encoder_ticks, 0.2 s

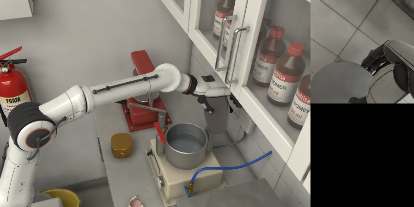R joints -17 17 80 -42 30 32, 820 188 372, 42 1 -91, 91 0 42, 69, tips 21 22 177, 30 111 178, 6 112 178, -18 113 173, -39 116 155. Torso joints 530. Camera 326 -592 1130, 22 73 -65, 96 -29 1
1854,2244,2959,1569,2390,2416,69,21,22,177,30,111,178,6,112,178,-18,113,173,-39,116,155,530

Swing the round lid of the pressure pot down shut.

1851,2227,2979,1560,2389,2427,69,21,21,177,30,111,178,6,112,177,-18,112,173,-39,115,155,530
